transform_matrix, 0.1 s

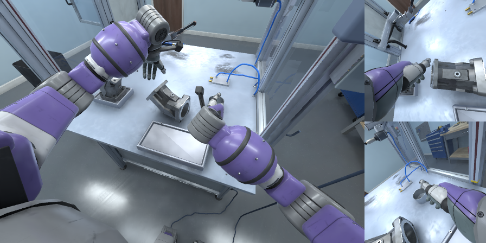R 469 80 146, 56 60 -57, 60 -77 -23, 0, tips 64 96 80, 23 80 105, 5 85 112, -13 78 106. L 489 302 195, -35 10 -93, -83 -49 26, 0, tips 64 -96 79, 23 -81 105, 4 -84 112, -14 -78 105. Camera 74 25 530, 60 21 -77, 33 -94 0
right matrix: 0.576 0.597 0.558 0.469 0.213 -0.769 0.603 0.080 0.789 -0.229 -0.570 0.146; gripper: 0.000; thumb: 0.064 0.096 0.080; index: 0.023 0.080 0.105; middle: 0.005 0.085 0.112; ring: -0.013 0.078 0.106
left matrix: 0.437 -0.831 -0.345 0.489 -0.864 -0.494 0.096 0.302 -0.250 0.256 -0.934 0.195; gripper: 0.000; thumb: 0.064 -0.096 0.079; index: 0.023 -0.081 0.105; middle: 0.004 -0.084 0.112; ring: -0.014 -0.078 0.105

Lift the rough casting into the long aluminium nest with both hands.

right matrix: 0.701 0.520 0.489 0.498 0.010 -0.692 0.722 0.129 0.713 -0.501 -0.490 0.138; thumb: 0.065 0.096 0.079; middle: 0.005 0.085 0.111
left matrix: 0.677 -0.678 -0.286 0.509 -0.730 -0.667 -0.149 0.305 -0.090 0.310 -0.947 0.190; thumb: 0.063 -0.096 0.079; ring: -0.014 -0.079 0.106
